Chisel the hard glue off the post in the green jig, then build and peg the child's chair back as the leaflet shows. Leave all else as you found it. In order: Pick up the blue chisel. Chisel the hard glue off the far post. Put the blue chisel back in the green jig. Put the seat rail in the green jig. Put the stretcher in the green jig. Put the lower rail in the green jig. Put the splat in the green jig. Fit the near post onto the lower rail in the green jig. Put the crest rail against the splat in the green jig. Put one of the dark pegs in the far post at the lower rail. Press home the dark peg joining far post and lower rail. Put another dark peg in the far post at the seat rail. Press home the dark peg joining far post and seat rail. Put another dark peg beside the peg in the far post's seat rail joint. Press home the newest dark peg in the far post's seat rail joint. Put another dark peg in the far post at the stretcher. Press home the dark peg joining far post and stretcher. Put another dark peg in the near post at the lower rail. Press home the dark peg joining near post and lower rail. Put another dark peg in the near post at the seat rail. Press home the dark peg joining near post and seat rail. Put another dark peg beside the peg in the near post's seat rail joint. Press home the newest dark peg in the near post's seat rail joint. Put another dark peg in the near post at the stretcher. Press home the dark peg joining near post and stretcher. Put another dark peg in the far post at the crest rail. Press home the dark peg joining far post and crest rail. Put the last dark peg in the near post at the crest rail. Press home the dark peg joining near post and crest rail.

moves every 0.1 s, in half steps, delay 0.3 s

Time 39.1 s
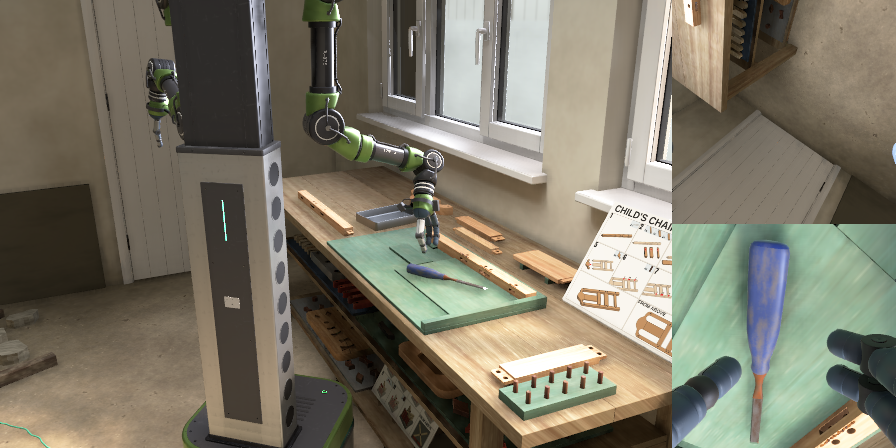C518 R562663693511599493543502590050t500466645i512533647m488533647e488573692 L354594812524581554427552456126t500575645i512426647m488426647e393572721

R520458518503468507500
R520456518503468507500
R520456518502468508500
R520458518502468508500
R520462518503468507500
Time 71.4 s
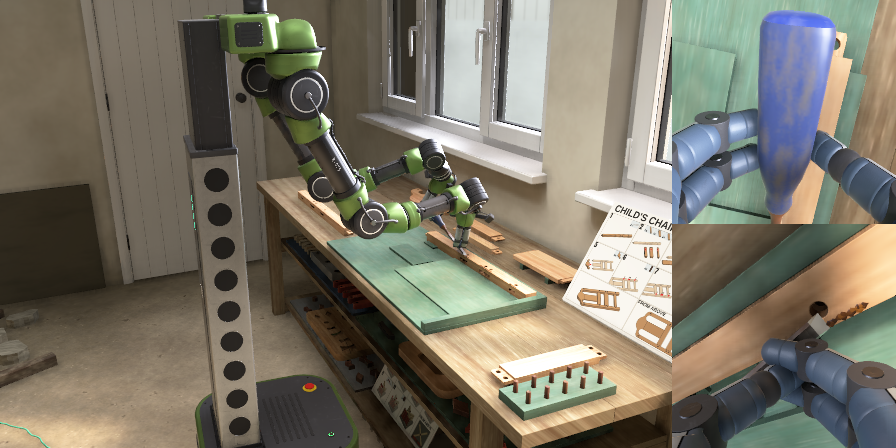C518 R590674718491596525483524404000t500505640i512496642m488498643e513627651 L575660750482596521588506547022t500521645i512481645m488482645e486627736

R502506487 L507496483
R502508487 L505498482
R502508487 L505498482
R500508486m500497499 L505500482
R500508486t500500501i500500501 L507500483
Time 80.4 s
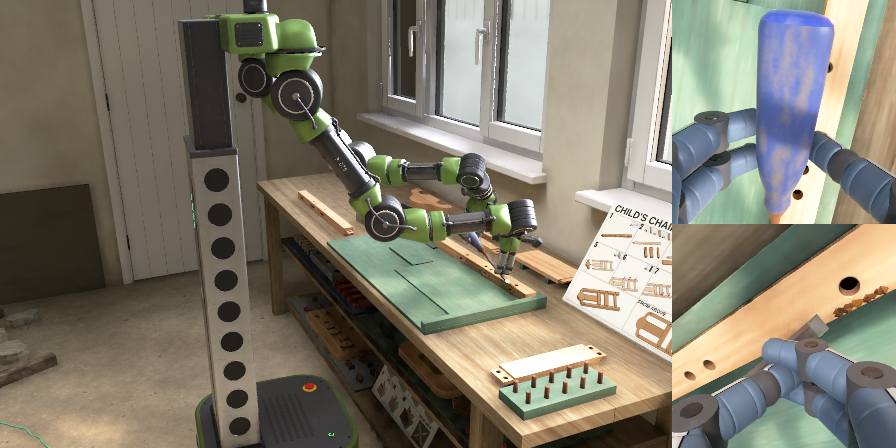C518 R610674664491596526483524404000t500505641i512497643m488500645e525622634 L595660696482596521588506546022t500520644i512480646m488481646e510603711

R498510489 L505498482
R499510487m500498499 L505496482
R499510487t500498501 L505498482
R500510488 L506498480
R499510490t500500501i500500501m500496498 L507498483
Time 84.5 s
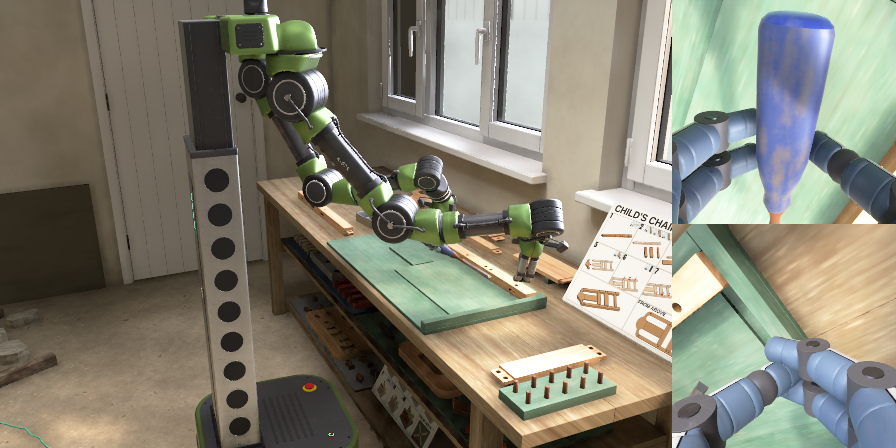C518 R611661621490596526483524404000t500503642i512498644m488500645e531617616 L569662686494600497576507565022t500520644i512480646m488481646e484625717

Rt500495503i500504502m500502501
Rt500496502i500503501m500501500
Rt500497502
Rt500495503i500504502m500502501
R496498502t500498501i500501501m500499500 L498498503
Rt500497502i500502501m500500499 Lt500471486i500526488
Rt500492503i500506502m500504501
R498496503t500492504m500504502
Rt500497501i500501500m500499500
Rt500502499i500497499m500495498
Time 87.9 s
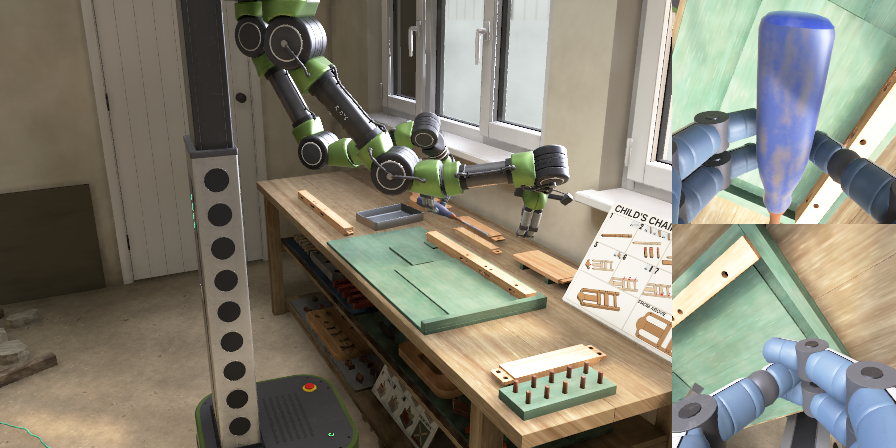C518 R611631620490596526483524404000t500503641i512497643m488499645e531587616 L567633686494600496575507566022t500520644i512480646m488481646e483596718

Rt500492504i500506503m500504502
Rt500494503i500505502m500503501
Rt500496502i500503501m500501500
Rt500493503i500505502m500503501
Rt500497501i500502501m500500501
Rt500499500i500499500m500498499
hold
Rt500499501i500501500m500499499
Rt500501500i500500499m500498499
Rt500502500i500499500m500497499
Rt500502499i500498499m500497498
Rt500499501i500501501m500499500
Rt500492504i500506503m500504502
Rt500495503i500504502m500502501
Rt500492503i500506502m500504501
R498498499498500499500t500491504i500507503m500505502 L497498501498498499500
R502498494496498495500t500479506i500519505m500517504 L497500498
R505500484493496488500t500461506i500539504m500531504 L496504495497496501500
R511504472489492483500t500449504i500546503m500545502 L495508490497494501500
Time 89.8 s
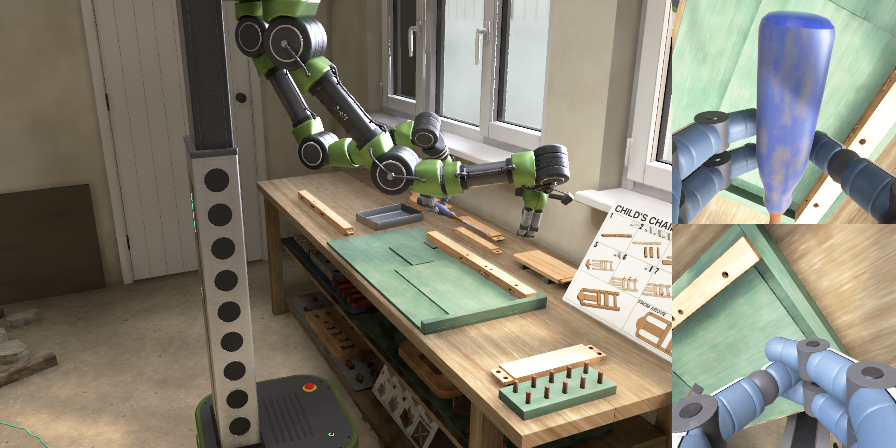C518 R611630620490596526483524404000t500503642i512498644m488500645e531587616 L567633686494600496575507566022t500520644i512480646m488481646e483596718

R514506461485490478500i500537501 L494510487497492501500
R519504453481486474500t500477498i500524498m500525498 L494514484497490501500
R521502449478486471500m500513498 L492516483496488499500
R522502448478484471500 L492518480496488499500
R518502450478482471500 L492518480496488499500
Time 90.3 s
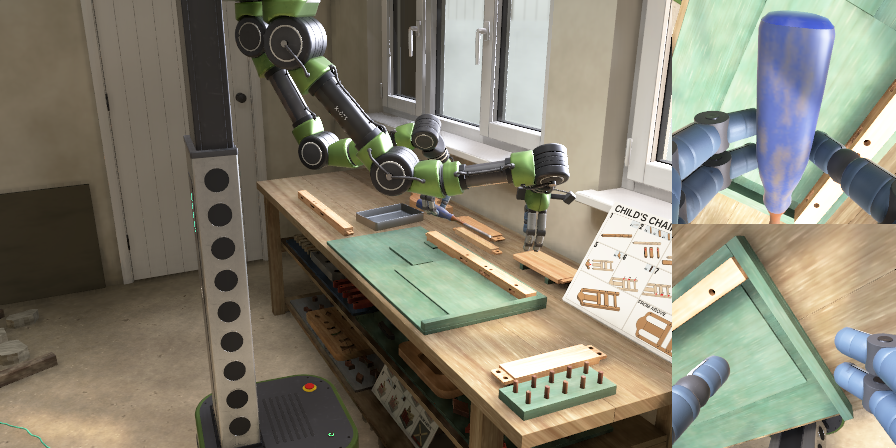C518 R614632615499598519490519402069t500455647i512541648m488541648e531587615 L567635684494600494572509569022t500520644i512480646m488481646e483596717

R518502450477480473500 L490516482494488501500
R517502449474480474500 L492514483494488501500
R517500449476480475500 L492516483497488501500
R514500449475480476500 L494516484497488501500
R512498448475478476500 L494518484497488501500
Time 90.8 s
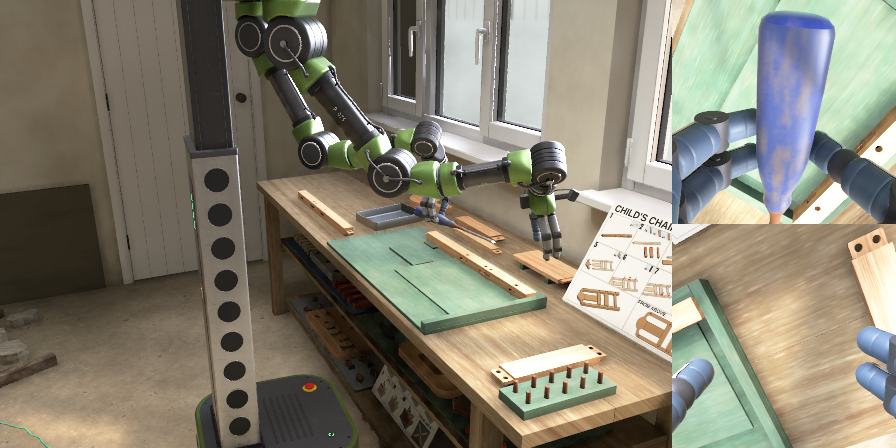C518 R619632605516599506503506400084t500449646i512550647m488550647e529588614 L566638680495599491567511574022t500520644i512480646m488481646e483595716

R510498449474478478500 L491518485496488499500
R507496449474478478500 L493518486496488499500
R504496450474476481500 L493516486497488501500
R503494452474476481500 L494514484497488501500
R503494454475474484500 L492514483498486499500
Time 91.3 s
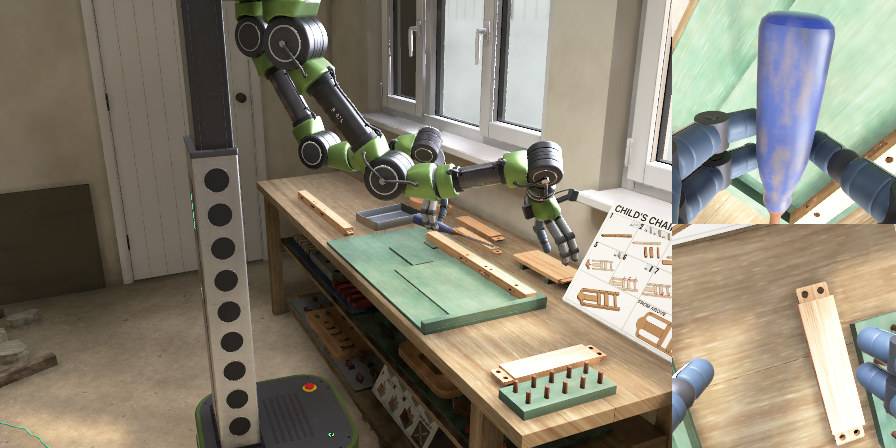C518 R623633592535593491519484403084t500449646i512551647m488551647e527589613 L565643676495599487559513580022t500520644i512480646m488481646e484595715

R503496459474474485500 L491514485498486499500
R503496459474474485500 L492514487498488499500
R500496460473474487500 L490516489497488501500
R499494458473472487500 L490516489497488501500
R496496462473472490500 L492516487498488499500
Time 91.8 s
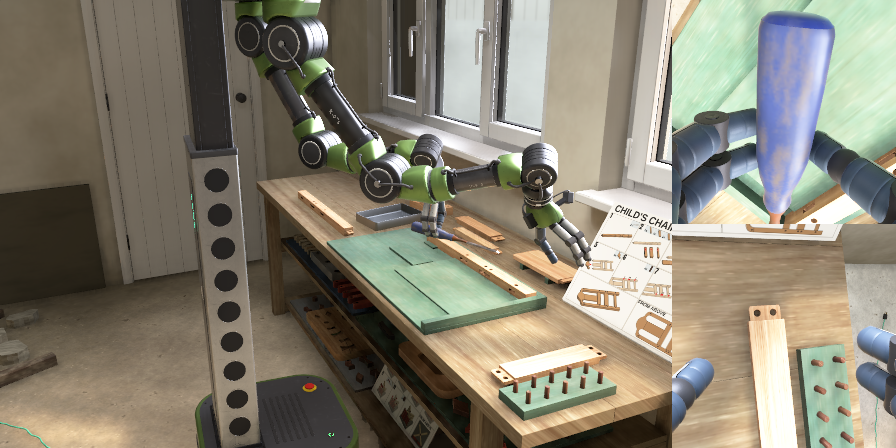C518 R625632582549586482533463413084t500449646i512551647m488551647e525590612 L564647673496599486551514585022t500520644i512480646m488481646e484594713

R494496465473472490500 L492516487498488499500
R490498467474472492500 L492514487498488499500
R488496468473470494500 L490514489500486500500
R486496470474470495500 L489514488500486500500
R486496470473470497500 L489514488500486500500
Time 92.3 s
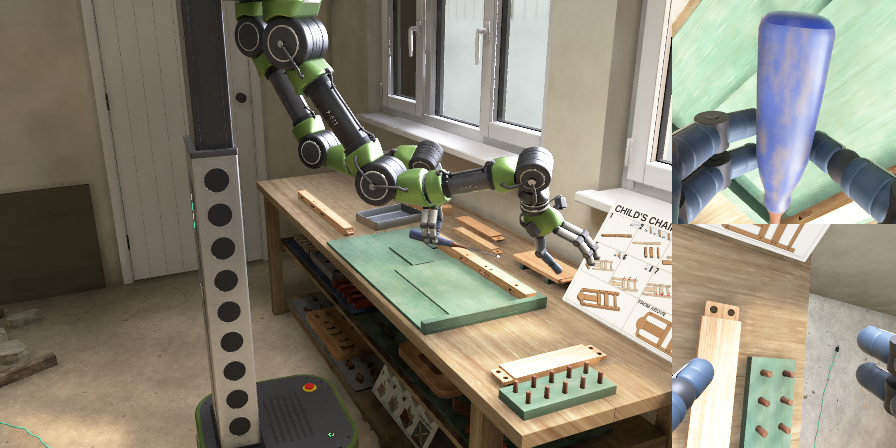C518 R625632573560577478545445430084t500449646i512551647m488551647e522592611 L562651670498599484544515589022t500520644i512480646m488481646e484594712

R485500471475470498500 L488514490499488497500
R483502472474470500500 L489514491499488497500
R480502475476470501500 L488516492499488497500
R478502476475468502500 L489516491500488500500
R474504478476468504500 L488516492500488500500
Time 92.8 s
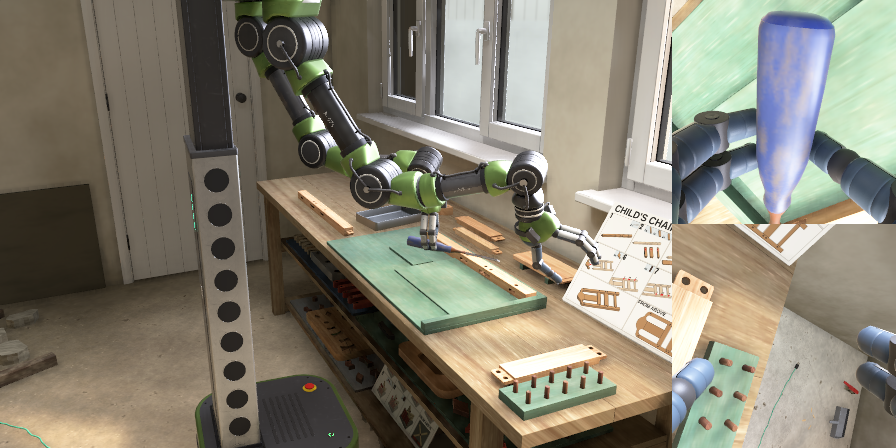C518 R623632567566571478556433451084t500449646i512551647m488551647e520593610 L561654667500599484535515592022t500520644i512480646m488481646e484593710

R471506479475468505500 L488514492501488498500
R467510481477468506500 L487516494501488498500
R464510481477468509500 L487516494501488498500
R463510483479468510500 L489514495501488498500
R460512484479470510500 L490514493501486498500
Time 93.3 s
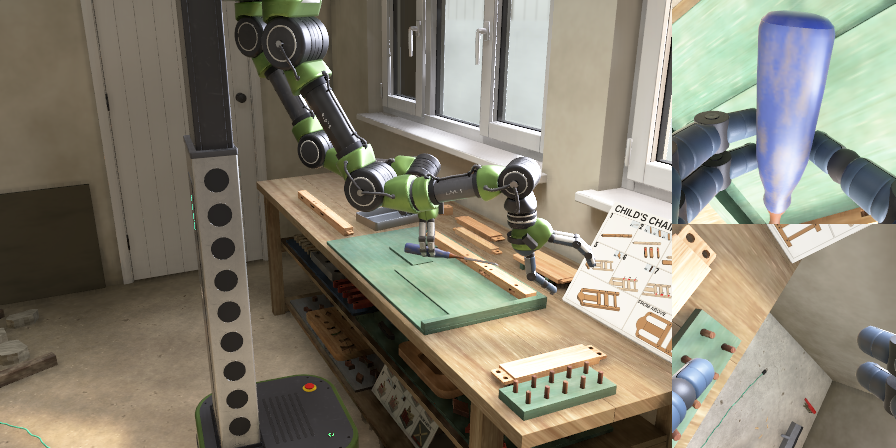C518 R618633562570569482566428480084t500449646i512551647m488551647e516595610 L559658665502599484527515595022t500520644i512480646m488481646e484593709

R458516484480470513500 L492514495501486498500
R455518485480470513500 L492514495501488498500
R455518485480468516500 L491514496501488498500
R453520488482468517500 L489512495501488498500
R452520490484468518500 L489512495502488497500
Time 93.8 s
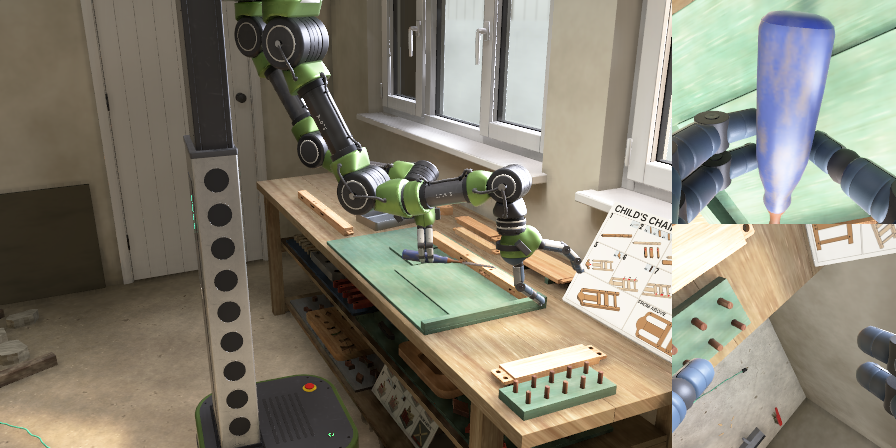C518 R610636558568572488573432508084t500449646i512551647m488551647e512597611 L557662664505599485517514598022t500520644i512480646m488481646e484592708

R447520489484470518500 L489512495502488497500
R444522490484470521500 L488512497502488497500
R440522489486470522500 L488512497502488497500
R442524491486470522500 L488514497502488497500
R440526489487470523500 L489514498502488497500
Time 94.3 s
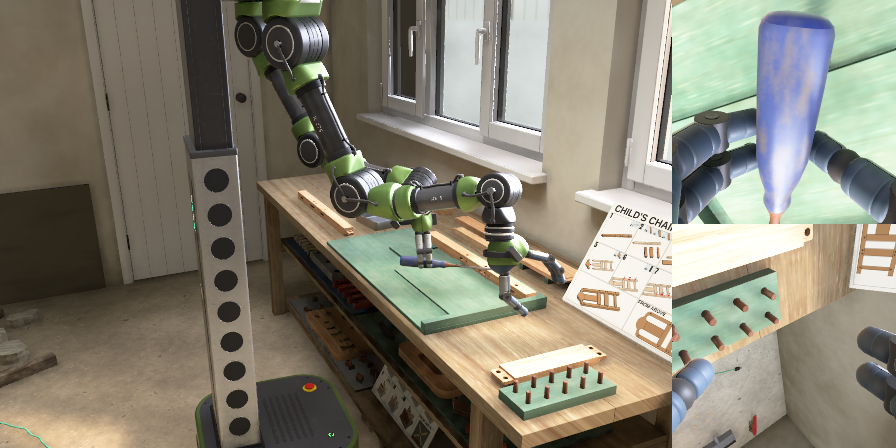C518 R600641555561579493576444533084t500449646i512551647m488551647e508599612 L556665663508599487509512599022t500520644i512480646m488481646e484592706

R439528491487470523500 L489514498502488497500
R436526492489472524500 L488512500502488497500
R433526497490472527500 L488512500502488497500
R432526498490472527500 L489510502504488498500
R432524498491472528500 L489512502504488498500
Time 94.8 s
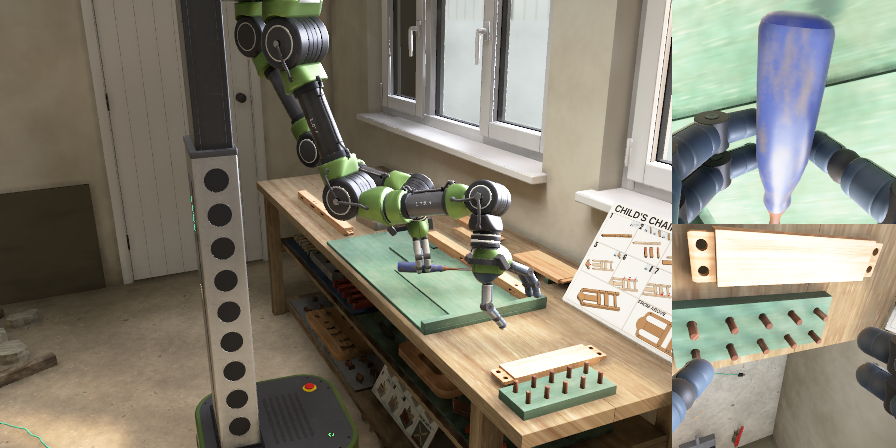C518 R588647553548587498574461555084t500449646i512551647m488551647e504601613 L554668662511599490500510599022t500520644i512480646m488481646e483591705

R428524496491472528500 L487512501504488498500
R425522498493472529500 L487512501502488497500
R420520498495474530500 L487510501503488495500
R418520497495474530500 L486510503503488495500
R418518494496476528500 L485512505505490496500
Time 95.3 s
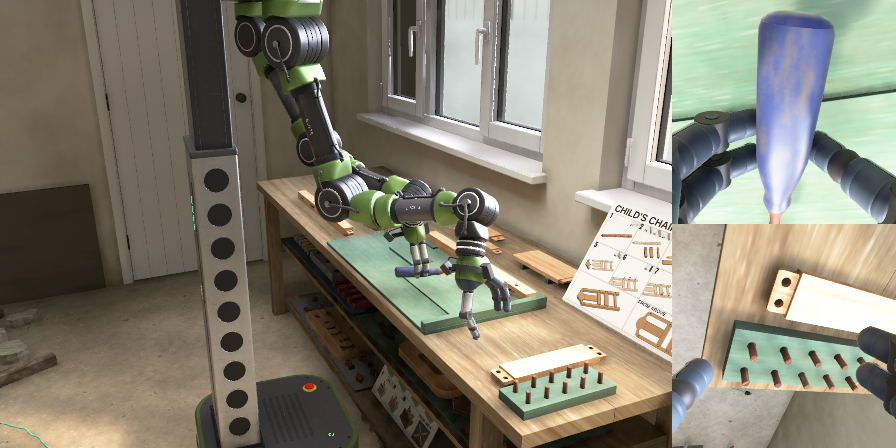C518 R573653552530595500567479571084t500449646i512551647m488551647e499603616 L552671662514599494492508599022t500520644i512480646m488481646e484591704

R424518496496476528500 L487510506504490498500
R431514496497478527500 L488506504502490497500
R445510497499482523500 L491504503502492497500
R458504499500488519500 L492504502502494497500
R476500501
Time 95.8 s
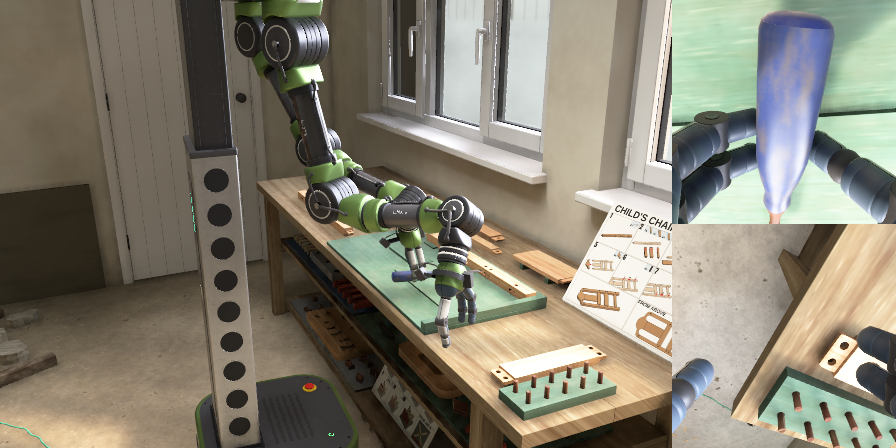C518 R556658551510600501555494583084t500449646i512551647m488551647e493605619 L550674662517599498484505599022t500520644i512480646m488481646e483590702

R487500501499496504500
hold
hold
hold
hold
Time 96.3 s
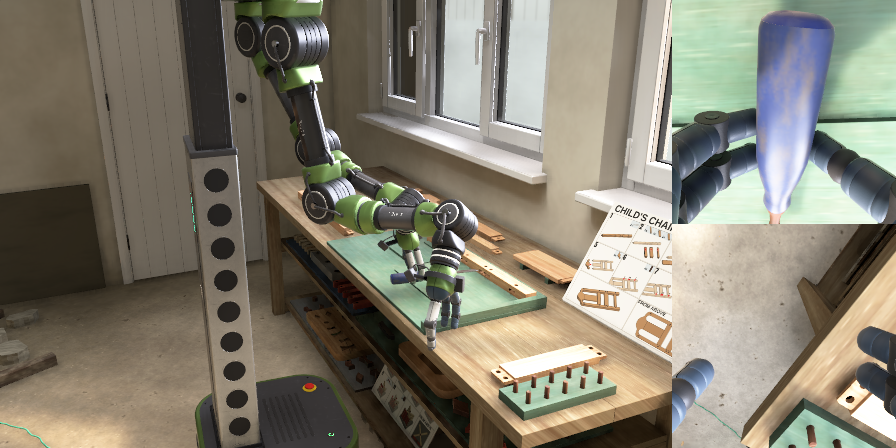C518 R550659551500600501549500587084t500449646i512551647m488551647e491605620 L549675663518598499481504598022t500520644i512480646m488481646e483590702

B500495500
B501486500
B502477500
R501502496 B502468500
B502460500
B503454500
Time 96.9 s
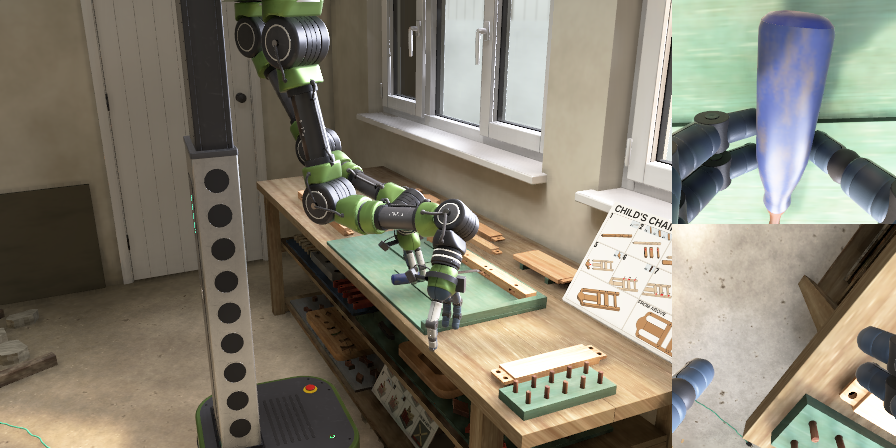C518 R550658548500600500549500587084t500449646i512551647m488551647e492605618 L550675660519598499481505598022t500520644i512480646m488481646e483590700

B504449499
B504445499
B504442500
B504441500
B504442500
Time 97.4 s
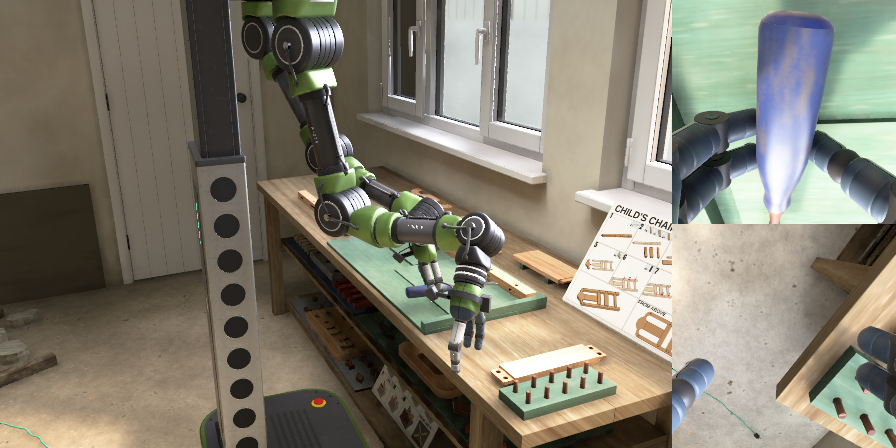C518 R559659525500600501549500587084t500449646i512551647m488551647e500605598 L558675637518598499481504598022t500520644i512480646m488481646e491590679

B504444500
B503447500
B503452499
B503458499
B503465500
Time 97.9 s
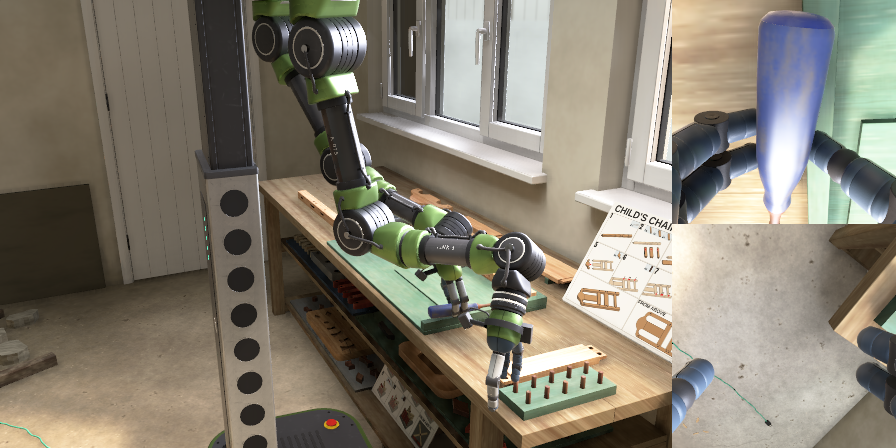C518 R570659496500600501549499587084t500449646i512551647m488551647e510606569 L569675608518598499481504598022t500520644i512480646m488481646e502590650

B502473500
B501482500
Lt500472487i500527487m500527487 B500491500
hold
hold
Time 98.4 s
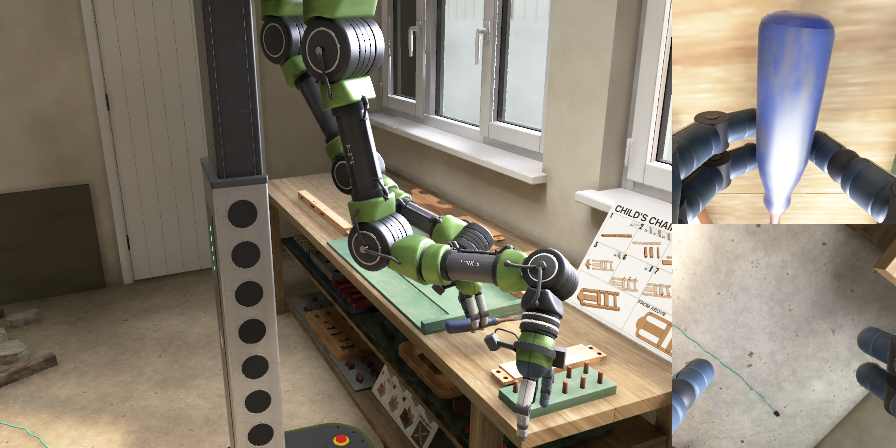C518 R576659478499600501549499587084t500449646i512551647m488551647e518606549 L576675590518598499481504598022t500520644i512480646m488481646e509591631

hold
hold
hold
R498502499 L498500499
R496510502e500512500 L496510502e500512500
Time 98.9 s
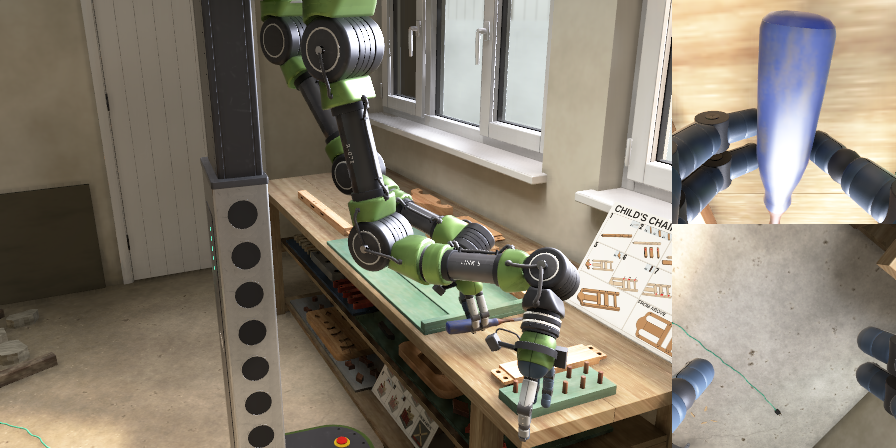C518 R576659477500600501549500587084t500449646i512551647m488551647e518606547 L576675589518598499481504598022t500520645i512480645m488481646e510591629

R496524502e500528500 L497526505e500528500
R498538503e501542498 L498538503e501542498
R499540502e503544499 L499538502e501542498
R499528502 L498526499
hold
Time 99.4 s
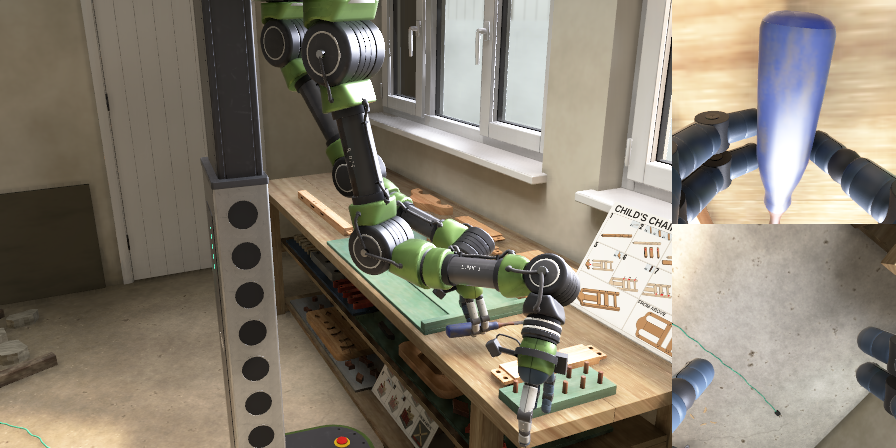C518 R576662477500600501549500587084t500449646i512551647m488551647e518607547 L576678589518598499481504598022t500520645i512480645m488481646e510592628

L497502501
hold
hold
hold
L502502504
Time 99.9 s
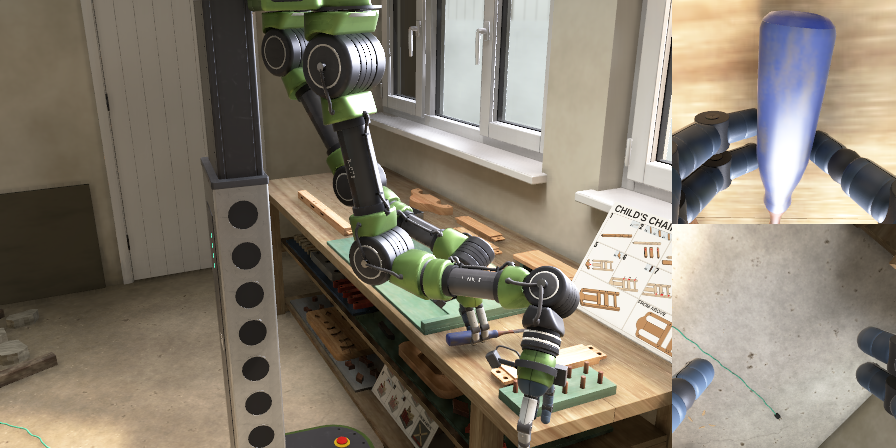C518 R577666477500600501549500587084t500449646i512551647m488551647e518613547 L576682589518598499481504598022t500520645i512480645m488481646e510598628

L504508505
L506512509
L505514508
L503512507
L501512503
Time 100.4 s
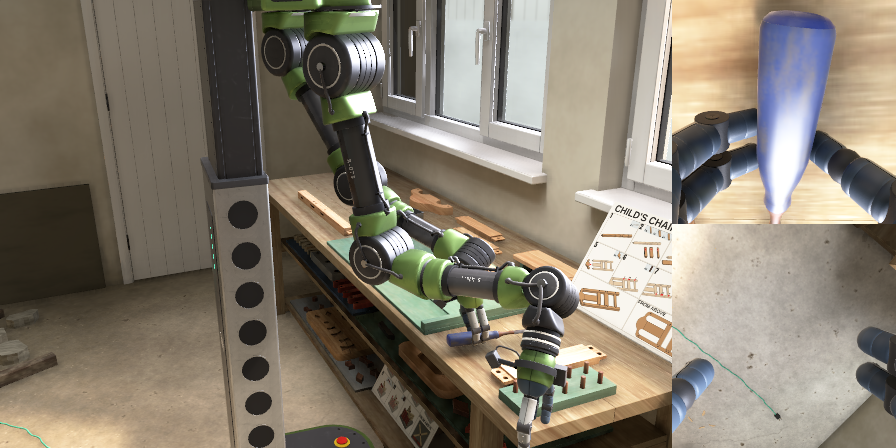C518 R577667477500600501549500587084t500449646i512551647m488551647e518613547 L577684589518598499481504598022t500520645i512480645m488481646e511597628

L497510501
L497508501
hold
hold
L497498501
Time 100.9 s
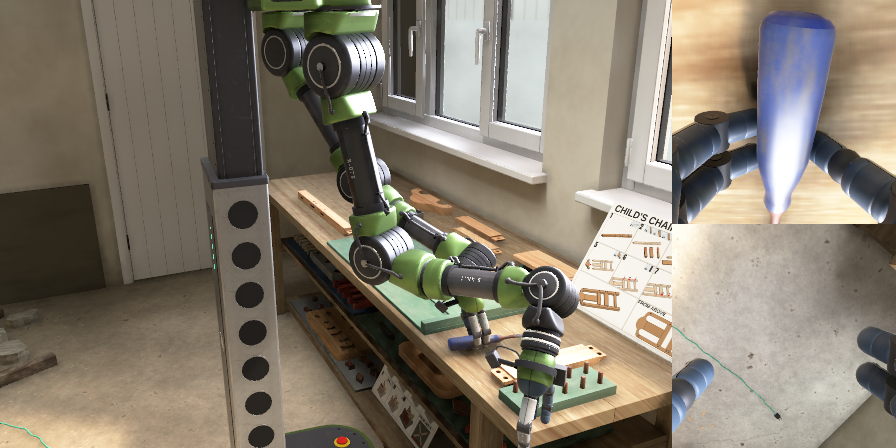C518 R577666477500600501549500587084t500449646i512551647m488551647e518613547 L577687590518598499481504598022t500520645i512480645m488481646e513595627

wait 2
Lt500478491i500520492m500520492
Lt500492498i500507498m500507498
Lt500501500i500499500m500499500
L499498502t500502500i500498500m500498500
Lt500502500i500497500m500497500
Lt500503500i500496500m500496500
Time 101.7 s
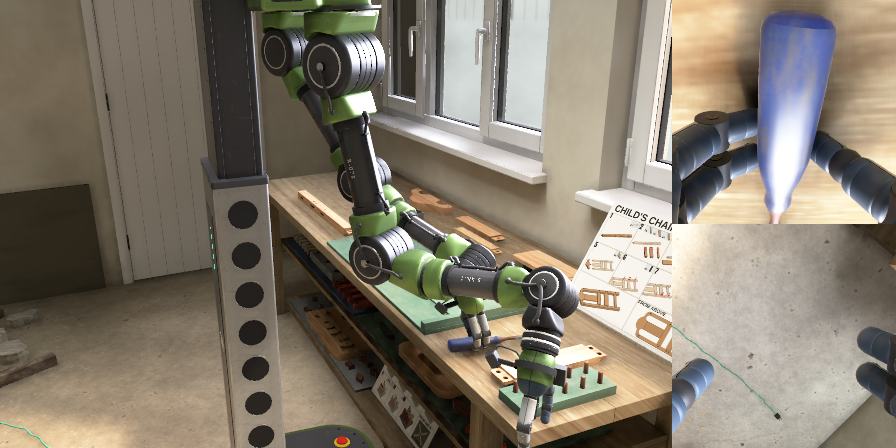C518 R576666477500600501549500587084t500449646i512551647m488551647e518613547 L577687590518598499481504598024t500521645i512480646m488481646e513595627

Lt500512500i500489500m500488500
hold
Lt500508500
Lm500496500
Li500498500
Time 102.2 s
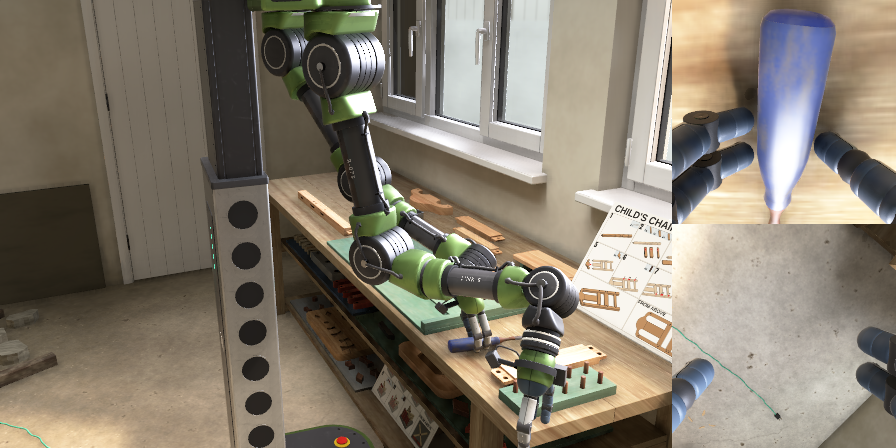C518 R576666477500600501549500587084t500449646i512551647m488551647e518613547 L577687590518598499481504598041t500530645i512472646m488472646e513595627

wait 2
L496482502
L496464502i500500501
L498444503
L497430508501502503500
L497430527501508506500
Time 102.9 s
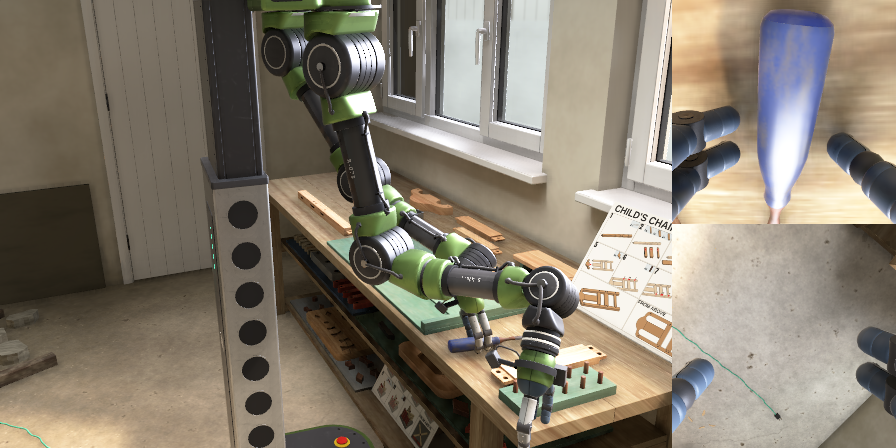C518 R577666477500600501549500587084t500449646i512551647m488551647e518613547 L577687590518598499481504598051t500534645i512466646m488467646e513595627

L495434547503516507500
L494446568503524509500
L493456579502528511500
L494464587504530512500
R499498502 L490468589504532512500
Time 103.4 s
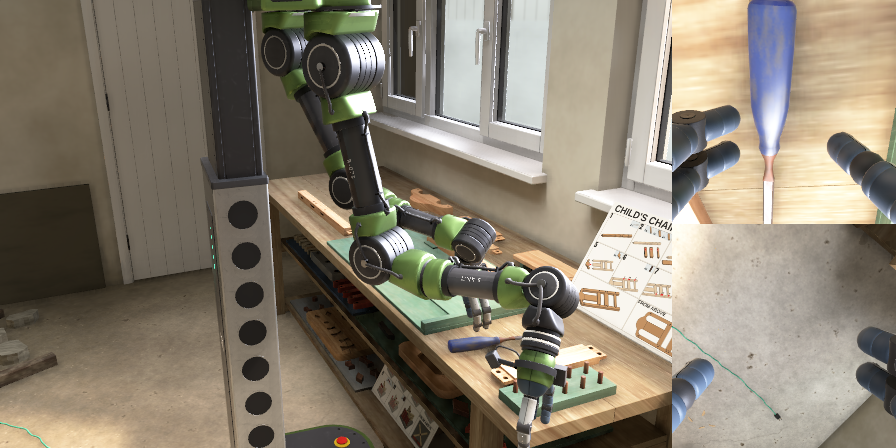C518 R576667477500600501549500587084t500449646i512551647m488551647e518613547 L577674593516599499485504599051t500534645i512466647m488467646e508601633

R511496509500496500500 L489470586504532512500
R522496521500492500500 L489470586504532512500
R538496537500486500500 L491470587504532512500
R549498549500482500500 L490470589505530510500
R558496564500478500500 L486470594505526508500
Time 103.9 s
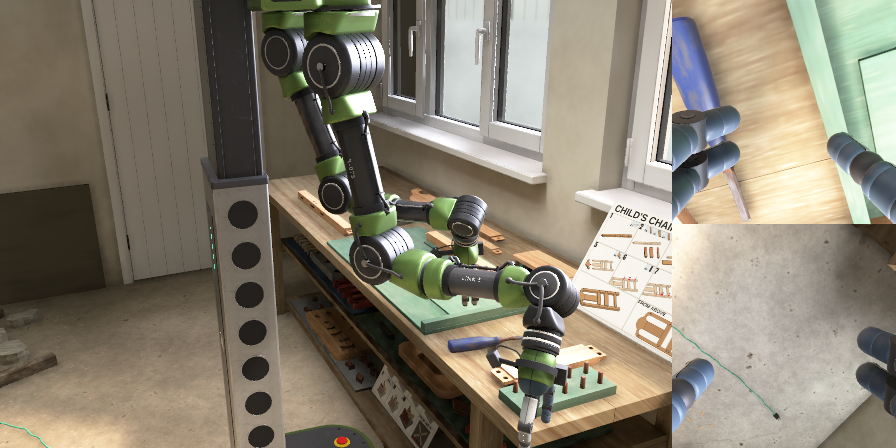C518 R577666477500600501549500587084t500449646i512551647m488551647e519613547 L576666610507600498506501600051t500534645i512466647m488467646e500608645

R562494574500476500500 L484470597502522504500
R561494578499474497500 L479472601502520501500
R559498577499474497500 L475474603500520500500
R554500578501474498500 L474474602500518500500
R549500582501474498500 L475472603500518500500
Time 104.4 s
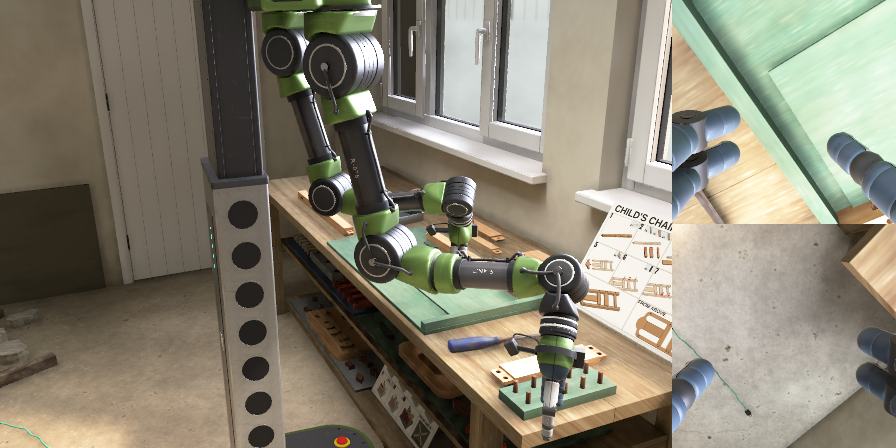C518 R589666489499600500535500594084t500449646i512551647m488551647e521612549 L573659631500600500528500596051t500534645i512466647m488467646e493611654

R546498587501474498500 L477472604503518499500
R544498591500474500500 L478474607503518499500
R543498595500474500500 L478476610503518499500
R542500597500474500500 L479476608501516498500
R540500600501474498500 L478476607501516498500
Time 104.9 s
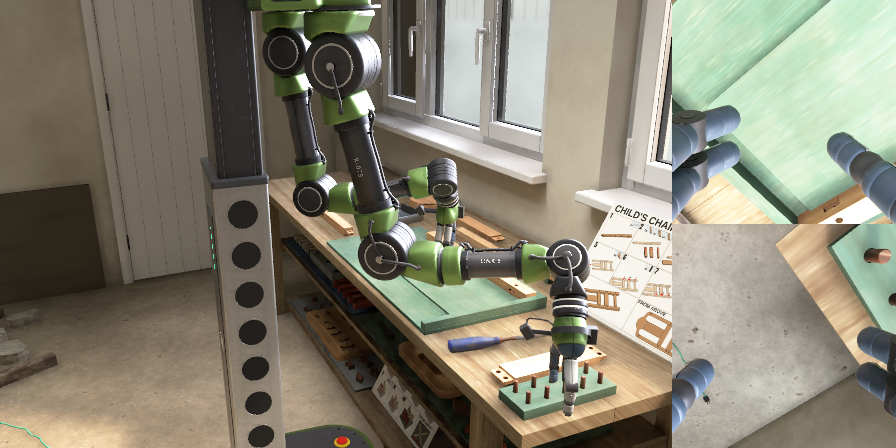C518 R600666506500600500517500599084t500449646i512551647m488551647e522613553 L568653653499600500541501591051t500534645i512466647m488467646e482614662

R534500601501474498500 L475474608501518498500
R530498601501474498500 L473474607500518500500
R527496601503474499500 L474472605500518500500
R523496601503474499500 L476474599500516500500
R520498601500474500500 L479476591503516499500
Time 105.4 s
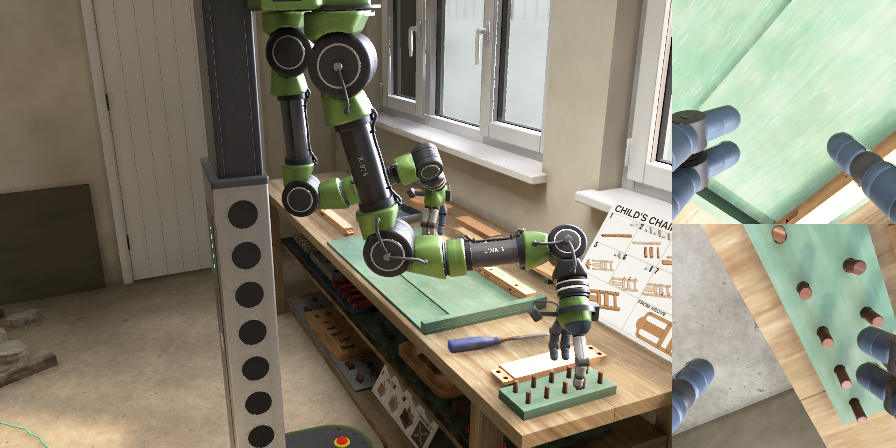C518 R609666527500600499498500600084t500449646i512551647m488551647e523613557 L564648676500600500553501585051t500534645i512466647m488467646e472615666

R514498602500476500500 L483480577503512499500
R510498602500476500500 L487484561503510499500
R508496598503476499500 L492490538
R505496591503478499500
R503496576501482498500
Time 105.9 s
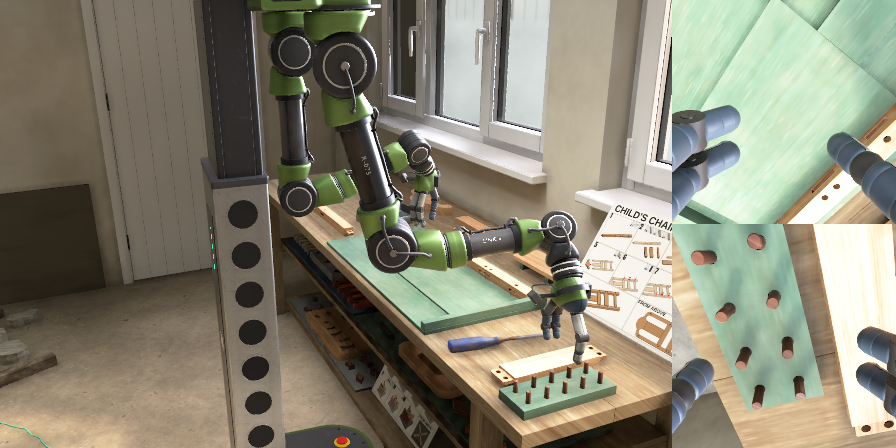C518 R614666549500600499479501598084t500449646i512551647m488551647e524612561 L560644695499600500562501579051t500534645i512466647m488467646e469615666

R501498558500486500500 L498498499
R500498533500490500500
R499498516
hold
hold
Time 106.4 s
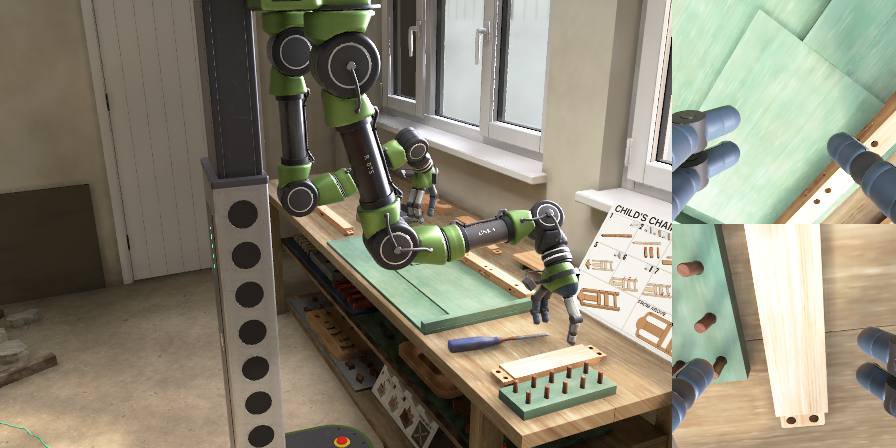C518 R615666565500600499466501594084t500449646i512551647m488551647e524612565 L559643699500600500563500577051t500534645i512466647m488467646e469615666

hold
hold
hold
R498500499
R499500497
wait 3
R500504500t500503500i500497500m500496500
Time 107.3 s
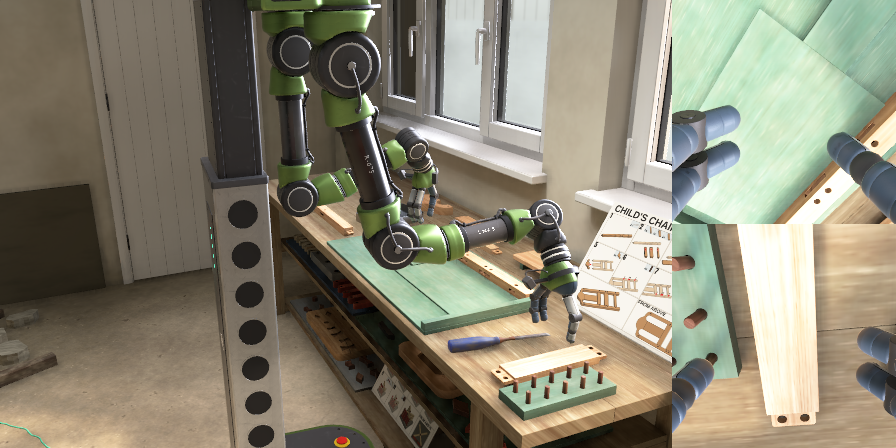C518 R615666566500600500464500593084t500449646i512551647m488551647e524612565 L559643699500600500563500578051t500534645i512466647m488467646e469615666

R502508501t500510500i500490500m500489500
R502516504t500508500i500494500m500493500
R502520504t500501500i500498500m500498500
R502526504t500502500i500498500m500498500
R502528501t500517498i500487499m500487499
R502530501t500503500i500497500m500497500
